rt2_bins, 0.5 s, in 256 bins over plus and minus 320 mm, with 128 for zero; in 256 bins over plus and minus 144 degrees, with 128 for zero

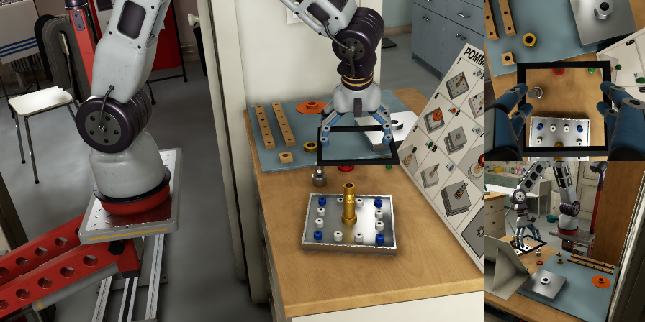R 786 -45 126, 8 33 -94, 97 -22 0, 112, tips 18 -64 147, 18 64 147, -18 62 147, -18 -62 147. Base. Camera 519 -952 600, 2 87 -48, 99 -8 -11

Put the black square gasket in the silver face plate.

0 111 82 118 128 128 125 27 128 128 128 128 128 128 128 129 128 128 128 128 128 128 128
